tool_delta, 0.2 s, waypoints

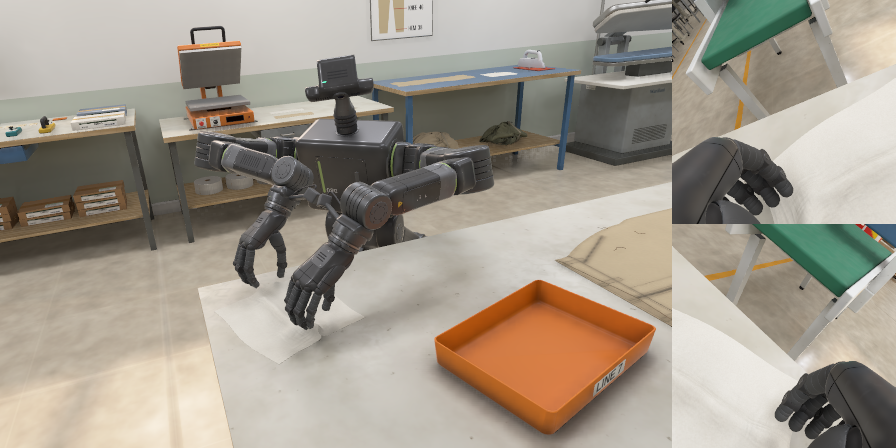R -178 507 926, 5 99 -11, -80 -2 -59, 47, tips 15 16 125, 21 77 125, 4 78 125, -12 78 121, -28 80 109. L -76 508 787, -8 99 9, 80 2 60, 47, tips 15 -16 125, 21 -78 125, 4 -78 126, -13 -78 121, -28 -80 109. Camera 1407, -2 39 92, 100 6 0

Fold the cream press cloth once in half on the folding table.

R499501505t500500500i500500500m500500500r499499501l500500500 L499501505501501500496t500497500i500502501m500504500r500503500l500503500
